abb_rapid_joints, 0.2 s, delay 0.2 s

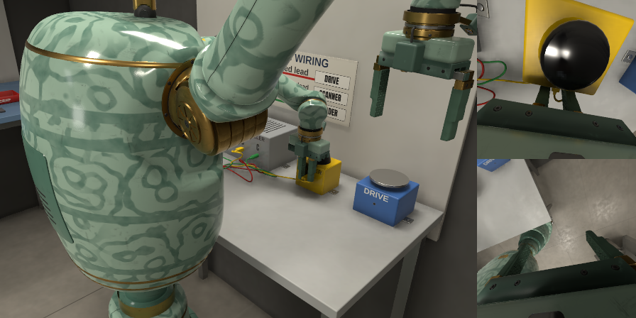R joints 15 137 0 123 164 -91 49, 307 -361 391, 0 0 -100, 0 -100 0, 110. L joints 93 8 -120 67 -99 72 -134, 528 62 51, 0 0 -100, 17 -99 0, 22. Torso joints 386. Base. Camera -224 -687 584, 51 75 -42, 83 -56 1
T_ROB_R: MoveAbsJ [15.5,137.4,0.3,123.2,163.8,-90.8,49.4], vmax, fine, tool0;
T_ROB_R: g_MoveTo 110.0;
T_ROB_L: MoveAbsJ [92.9,8.1,-119.8,66.9,-99.1,72.5,-133.9], vmax, fine, tool0;
T_ROB_L: g_MoveTo 21.7;
Set_torso [386.4];
Set_base [0.0,0.0,0.0];

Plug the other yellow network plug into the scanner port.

T_ROB_R: MoveAbsJ [15.6,137.4,0.2,123.3,163.8,-90.8,49.4], vmax, fine, tool0;
T_ROB_L: MoveAbsJ [95.1,9.3,-119.6,70.6,-99.3,73.3,-132.1], vmax, fine, tool0;
Set_base [-0.1,0.0,0.0];
